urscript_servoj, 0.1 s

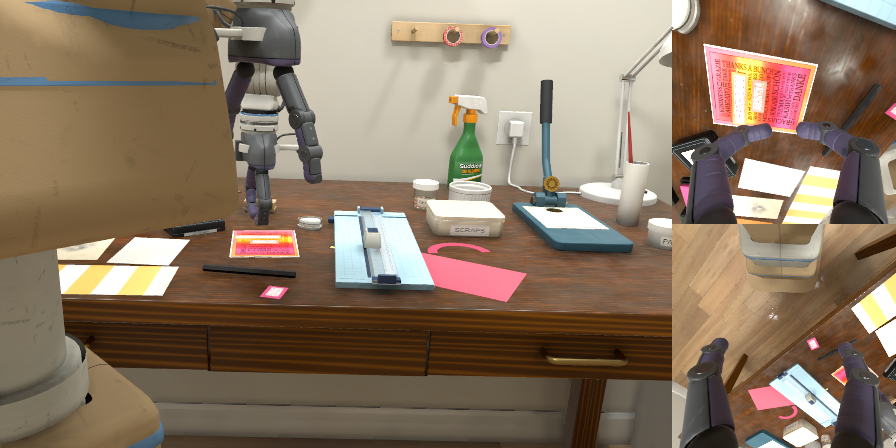R joints 107 -14 -91 94 -84 15 108, 283 20 215, 0 0 -100, 0 100 0, 126, tips 0 -74 146, 0 74 147. L joints 93 16 -129 62 -57 20 -157, 477 274 48, -3 0 -100, -46 -89 1, 25, tips 0 21 130, 0 -20 130. Torso joints 504. Camera -125 -477 336, 69 66 -29, 70 -72 3
servoj([1.8698, -0.2361, -1.5930, 1.6355, -1.4643, 0.2635, 1.8825]) # right
rq_move(0) # right
set_thumb([0.000, -0.074, 0.146]) # right
set_index([0.000, 0.074, 0.147]) # right
servoj([1.6257, 0.2847, -2.2601, 1.0764, -0.9894, 0.3511, -2.7431]) # left
rq_move(205) # left
set_thumb([0.000, 0.021, 0.130]) # left
set_index([0.000, -0.020, 0.130]) # left
set_torso([0.504])

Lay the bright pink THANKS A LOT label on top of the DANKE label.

servoj([1.8701, -0.2370, -1.5931, 1.6343, -1.4644, 0.2636, 1.8823]) # right
servoj([1.6211, 0.2635, -2.1597, 1.1248, -1.0879, 0.3268, -2.4809]) # left
set_index([0.000, -0.021, 0.130]) # left
